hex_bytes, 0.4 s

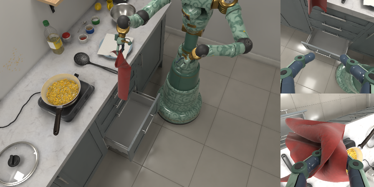R -141 922 839, -19 87 -46, -54 -49 -69, 0, tips 0 -4 98, 0 5 98. L 174 1017 841, -66 74 10, 16 0 99, 30, tips 0 21 96, 0 -20 97. Camera 2193, -3 84 54, 100 3 0

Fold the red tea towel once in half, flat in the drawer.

7F97DE8B87B87FD7F5FFF800800800800800800800800800800800800A33800800800800800800
